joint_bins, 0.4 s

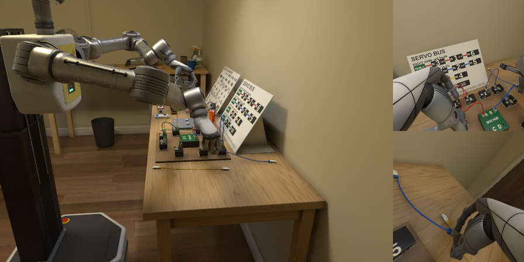R joints 76 39 -91 98 60 -100 148, 672 -178 817, 1 0 -100, 35 -94 0, 0, tips 18 40 121, 23 62 123, 7 48 68, -11 46 61. L joints 73 75 -75 133 50 -52 99, 598 150 1011, 0 -42 -91, -100 0 0, 15, tips 16 -28 122, 18 -73 123, 7 -47 80, -11 -44 71. Torso joints 678. Base. Camera 488 -1171 1285, 12 93 -35, 99 -12 1

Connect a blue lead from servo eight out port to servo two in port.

147 140 141 142 148 112 123 0 128 128 128 128 128 128 128 128 128 128 128 128 126 127 127 128 125 129 129 38 128 128 128 128 128 128 128 128 128 128 128 128 131 128 128 128
